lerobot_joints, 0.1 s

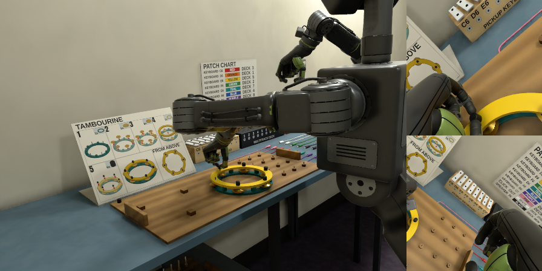R joints 115 57 -69 128 91 -103 70, 368 -201 344, -1 -1 -100, 100 0 -1, 14, tips 17 26 106, 17 68 108, 7 44 74, -10 40 66, -21 39 60. L joints 87 20 -103 92 49 -64 78, 551 10 46, 0 0 -100, -99 15 0, 3, tips 18 -34 106, 18 -58 108, 7 -45 63, -10 -42 56, -22 -42 51. Torso joints 395. Base. Camera -251 824 439, 71 -66 -22, -69 -72 -7
{"right_j1.pos": 114.9, "right_j2.pos": 56.7, "right_j3.pos": -68.8, "right_j4.pos": 128.0, "right_j5.pos": 91.5, "right_j6.pos": -103.3, "right_j7.pos": 69.8, "right_grip.pos": 15, "right_thumb_x.pos": 17.2, "right_thumb_y.pos": 26.4, "right_thumb_z.pos": 106.2, "right_index_x.pos": 17.2, "right_index_y.pos": 67.7, "right_index_z.pos": 107.5, "right_middle_x.pos": 6.5, "right_middle_y.pos": 43.5, "right_middle_z.pos": 74.3, "right_ring_x.pos": -9.9, "right_ring_y.pos": 40.3, "right_ring_z.pos": 65.8, "right_little_x.pos": -21.1, "right_little_y.pos": 39.4, "right_little_z.pos": 59.6, "left_j1.pos": 87.0, "left_j2.pos": 19.6, "left_j3.pos": -102.8, "left_j4.pos": 91.9, "left_j5.pos": 49.0, "left_j6.pos": -63.8, "left_j7.pos": 77.9, "left_grip.pos": 3, "left_thumb_x.pos": 17.9, "left_thumb_y.pos": -33.8, "left_thumb_z.pos": 106.0, "left_index_x.pos": 18.4, "left_index_y.pos": -57.5, "left_index_z.pos": 107.8, "left_middle_x.pos": 6.7, "left_middle_y.pos": -45.1, "left_middle_z.pos": 62.5, "left_ring_x.pos": -9.8, "left_ring_y.pos": -42.2, "left_ring_z.pos": 55.9, "left_little_x.pos": -21.9, "left_little_y.pos": -42.0, "left_little_z.pos": 50.8, "t1.pos": 394.6, "forward.pos": 0.0, "left.pos": 0.0, "turn_left.pos": 0.0}

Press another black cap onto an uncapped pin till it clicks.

{"right_j1.pos": 114.9, "right_j2.pos": 56.7, "right_j3.pos": -68.8, "right_j4.pos": 128.0, "right_j5.pos": 91.5, "right_j6.pos": -103.3, "right_j7.pos": 69.8, "right_grip.pos": 15, "right_thumb_x.pos": 17.0, "right_thumb_y.pos": 25.7, "right_thumb_z.pos": 106.1, "right_index_x.pos": 17.2, "right_index_y.pos": 67.6, "right_index_z.pos": 107.5, "right_middle_x.pos": 6.5, "right_middle_y.pos": 43.6, "right_middle_z.pos": 73.9, "right_ring_x.pos": -9.9, "right_ring_y.pos": 40.3, "right_ring_z.pos": 65.6, "right_little_x.pos": -21.2, "right_little_y.pos": 39.4, "right_little_z.pos": 58.9, "left_j1.pos": 86.7, "left_j2.pos": 19.6, "left_j3.pos": -102.9, "left_j4.pos": 91.8, "left_j5.pos": 48.7, "left_j6.pos": -63.7, "left_j7.pos": 78.0, "left_grip.pos": 0, "left_thumb_x.pos": 18.1, "left_thumb_y.pos": -38.0, "left_thumb_z.pos": 103.5, "left_index_x.pos": 19.5, "left_index_y.pos": -51.1, "left_index_z.pos": 104.4, "left_middle_x.pos": 6.7, "left_middle_y.pos": -45.1, "left_middle_z.pos": 62.4, "left_ring_x.pos": -10.0, "left_ring_y.pos": -41.7, "left_ring_z.pos": 56.4, "left_little_x.pos": -21.2, "left_little_y.pos": -41.2, "left_little_z.pos": 51.4, "t1.pos": 394.6, "forward.pos": 0.0, "left.pos": -0.1, "turn_left.pos": 0.0}
